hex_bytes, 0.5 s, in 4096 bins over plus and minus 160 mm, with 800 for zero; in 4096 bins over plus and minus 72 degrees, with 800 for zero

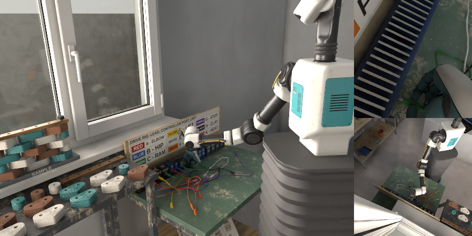R 11 754 1431, -52 83 -20, 62 53 58, 0, tips 18 35 106, 19 55 108, 7 45 63, -11 43 56, -22 42 51. Base. Camera 783, -1 30 95, 100 4 0

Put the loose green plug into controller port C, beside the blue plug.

8327FC813800800800FFF800800800800800800800800800800800800800800800800800800
